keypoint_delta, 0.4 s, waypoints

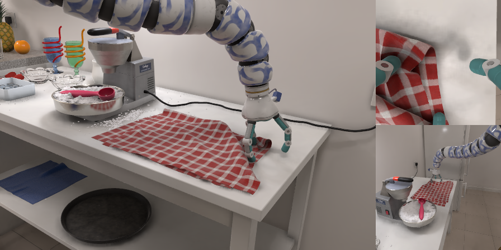R 214 385 839, 21 98 -2, 29 -8 -95, 98, tips 0 -60 145, 45 26 147, -50 30 144. Camera 406, 1 36 93, 100 -3 0

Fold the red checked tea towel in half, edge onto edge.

R507502505520496461482502531t500520501i481489497m522486500
